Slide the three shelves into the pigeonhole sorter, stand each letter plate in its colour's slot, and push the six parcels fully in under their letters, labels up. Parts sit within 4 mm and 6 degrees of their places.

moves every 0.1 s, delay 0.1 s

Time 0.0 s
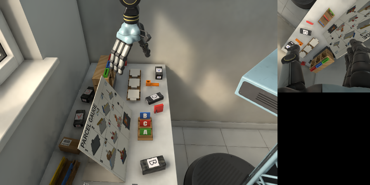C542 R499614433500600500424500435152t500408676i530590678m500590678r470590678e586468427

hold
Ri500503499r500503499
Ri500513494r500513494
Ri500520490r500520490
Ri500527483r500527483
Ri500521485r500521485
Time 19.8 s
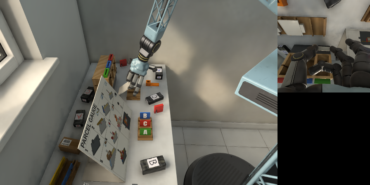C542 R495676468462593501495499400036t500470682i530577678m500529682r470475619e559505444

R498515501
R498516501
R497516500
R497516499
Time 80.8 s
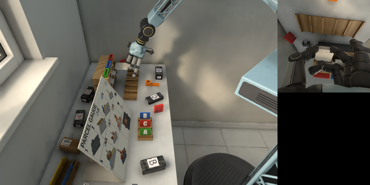C542 R493670509462592507497506400035t500472678i530591678m500530678r470475619e594520491

hold
hold
hold
R500499500
R498499500
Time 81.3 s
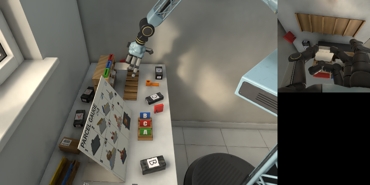C542 R492670509462592507497506400035t500472678i530591678m500530678r470475619e594520491

R496499500
R495499500
R495499500
R495499500
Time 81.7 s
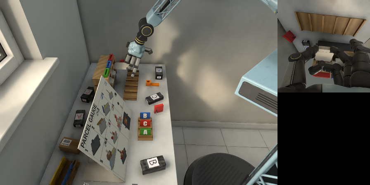C542 R491670509462592507497506400035t500472678i530591678m500530678r470475619e594521491

R495500501
R495500501
R496500500
R497499499
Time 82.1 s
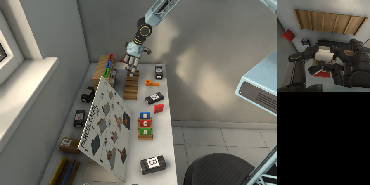C542 R489670509463592507497506400035t500472678i530591678m500530678r470475619e593522491

hold
hold
R500500500
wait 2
R498500500
R496500501
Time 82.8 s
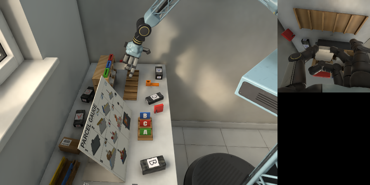C542 R488670509462592507497506400035t500472678i530591678m500530678r470475619e592522491

R493500501
R492500501
R492500500500500502500
R492500500501500504500
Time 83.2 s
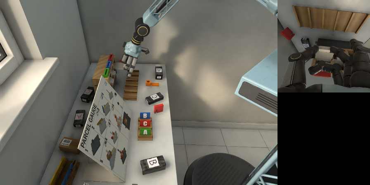C542 R485670509462592507497506400035t500472678i530591678m500530678r470475619e591524491

R493500500501500505500
R493500499500499506500
R494500500500499506500
R494500501500500506500
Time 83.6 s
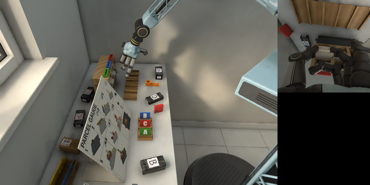C542 R482670509457590507497507400035t500472678i530591678m500530678r470475619e590524490

R493499500500500506500
R493500499500500507500
R494500501500499507500
R494500501501499506500
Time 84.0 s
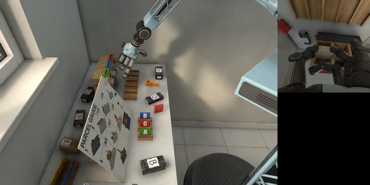C542 R479670509450586507497506400035t500472678i530591678m500530678r470475619e590524490

R494500500501500506500
R493499499500500506500
R493500500500500505500
R493499501500499504500
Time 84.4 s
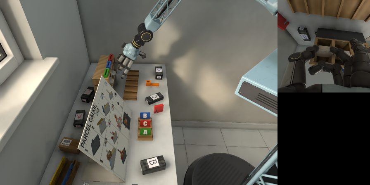C542 R476670509443582507497507400035t500471678i530591678m500530677r470475619e587524487

R493499501
R492499501
R492499501
R492499500
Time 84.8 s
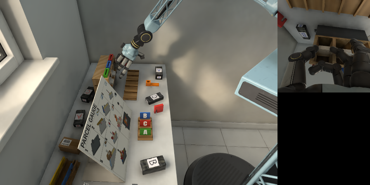C542 R473670510440580507497506400035t500471678i530591678m500530677r470475619e586526488

R494499500
R495498500
hold
R495499500
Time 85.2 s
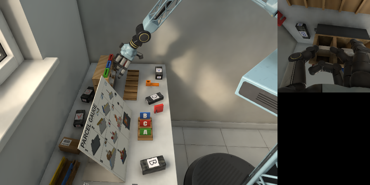C542 R472670510440580507497506400035t500472678i530591678m500530677r470475619e586527488

hold
hold
R498499500
R500498500
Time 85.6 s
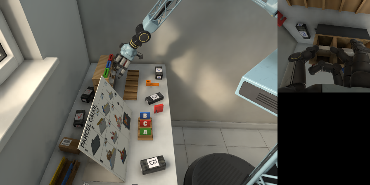C542 R472671510441580507496506400035t500472678i530591678m500530677r470475619e586527488

hold
R500498500
hold
hold
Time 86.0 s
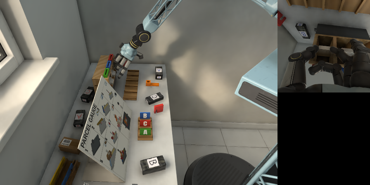C542 R472670510440580507497506400035t500472678i530591678m500530677r470475619e586527488

Rt500481499m500512500
Rt500482499
Rt500483498m500512500
Rt500481498m500505500
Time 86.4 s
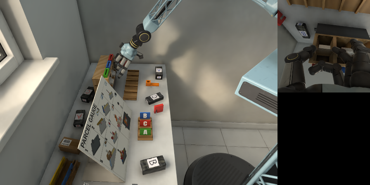C542 R472670510440580507497507400056t500460677i530591678m500539677r470475619e586527488

Rt500493499m500499500
Rt500504500
Rt500510500m500497500
Rt500510500m500498501
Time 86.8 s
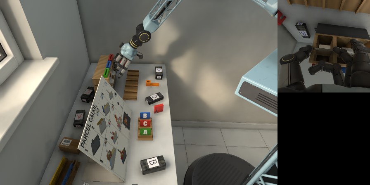C542 R472670510440580507497507400064t500452676i530591678m500540677r470475619e586527489

hold
Rt500504500
hold
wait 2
R505500499
